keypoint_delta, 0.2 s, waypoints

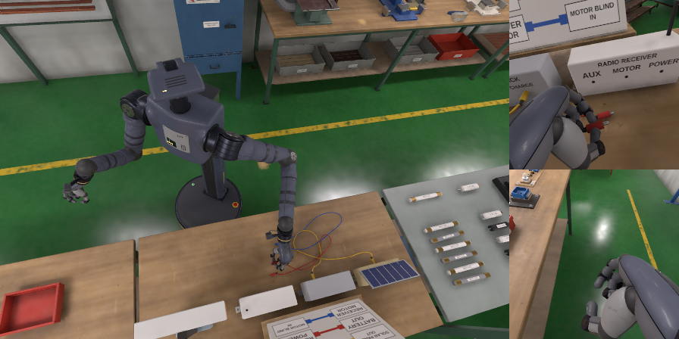R -702 1136 423, 9 90 -43, -99 14 9, 11, tips 17 29 106, 18 66 108, 6 44 74, -10 40 66, -22 39 60. L 198 1266 194, -36 89 -26, -47 7 88, 2, tips 18 -34 106, 19 -56 109, 6 -45 64, -10 -43 57, -22 -42 52. Base. Camera 1310, 7 87 49, 100 -8 0

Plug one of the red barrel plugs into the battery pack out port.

R500500500495501501504499500t500500500i500500500m500500500r500500500l500500500 L527500510504498482504499493t500496498i501505498m500500500r500500500l500500500 B500500500
